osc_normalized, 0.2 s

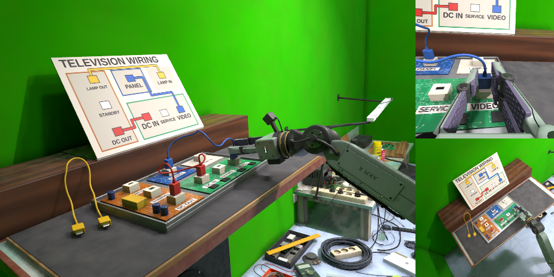R 746 208 77, 98 -12 -18, -12 -99 4, 21. Base. Camera 309 950 308, 57 -79 -22, -82 -57 -8

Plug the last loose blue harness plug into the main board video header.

[0.000, 0.000, 0.000, 0.000, 0.000, 0.000, 0.36, 0.000, 0.000, 0.000]
